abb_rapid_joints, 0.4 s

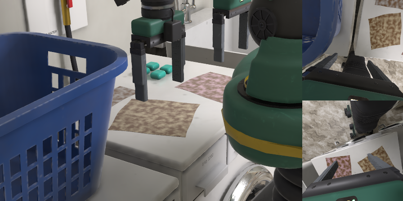R joints -2 19 -7 129 4 33 -8, 391 -224 167, 0 0 -100, 0 100 0, 110. L joints -15 15 4 130 -2 36 20, 369 97 187, 0 0 -100, 0 -100 0, 110. Torso joints 738. Camera -213 828 563, 59 -70 -40, -78 -63 -4
T_ROB_R: MoveAbsJ [-2.0,18.7,-7.3,128.6,4.3,32.8,-8.5], vmax, fine, tool0;
T_ROB_R: g_MoveTo 110.0;
T_ROB_L: MoveAbsJ [-14.5,14.7,3.8,129.6,-1.7,35.8,19.5], vmax, fine, tool0;
T_ROB_L: g_MoveTo 110.0;
Set_torso [738.0];

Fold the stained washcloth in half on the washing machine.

T_ROB_R: MoveAbsJ [0.6,22.5,-2.9,124.3,1.9,33.4,-22.1], vmax, fine, tool0;
T_ROB_R: g_MoveTo 70.0;
T_ROB_L: MoveAbsJ [-15.9,17.5,6.5,124.6,-3.2,38.2,14.3], vmax, fine, tool0;
